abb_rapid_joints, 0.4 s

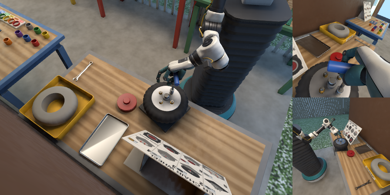R joints 16 5 95 -42 -90 93, 485 -396 214, 38 -18 -91, -10 -98 15, 2, tips 23 61 113, 21 50 83, 4 106 126, -5 34 56, -23 36 54. Torso joints 462. Base. Camera 961 -440 887, -51 -7 -86, -13 99 -1
MoveAbsJ [16.0,5.4,95.4,-42.0,-90.5,93.2], vmax, fine, tool0;
g_MoveTo 1.8;
Set_thumb [22.5,60.9,113.2];
Set_index [20.8,49.7,83.4];
Set_middle [3.9,105.9,125.5];
Set_ring [-5.4,33.8,56.0];
Set_little [-23.5,36.0,53.8];
Set_torso [462.2];
Set_base [0.0,0.0,0.0];

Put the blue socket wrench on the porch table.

MoveAbsJ [15.4,5.7,98.2,-40.4,-89.8,89.4], vmax, fine, tool0;
g_MoveTo 0.0;
Set_thumb [23.5,78.2,101.3];
Set_index [19.4,45.4,83.0];
Set_middle [3.9,105.5,125.5];
Set_ring [-5.4,34.6,55.4];
Set_little [-20.4,39.6,54.4];
Set_base [0.2,-0.2,0.0];
